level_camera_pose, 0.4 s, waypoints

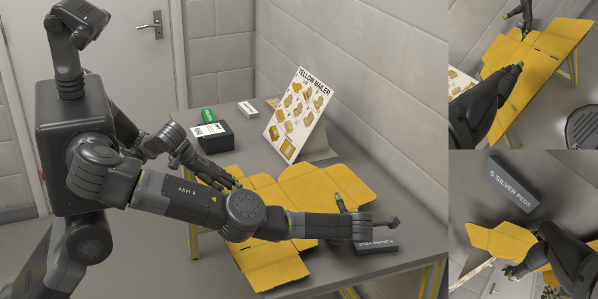R 288 919 1165, -13 3 99, 1 100 -3, 96, tips 15 -12 123, 21 97 126, 4 106 125, -13 107 121, -28 104 102. L -76 910 1247, -5 100 0, -100 -5 1, 29, tips 56 -104 74, 27 -143 97, 4 -153 102, -18 -145 98, -40 -123 85. Base. Camera 1802, -1 51 86, 100 3 0
R572730541487503599501600497096t500500500i500500500m500500500r500500500l500500500 L481727562495600500400495501029t500500500i500500500m500500500r500500500l500500500 B500500500

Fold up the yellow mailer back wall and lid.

Ri500498501m500500501r500501501 L480734564477597502403476509030t499500500
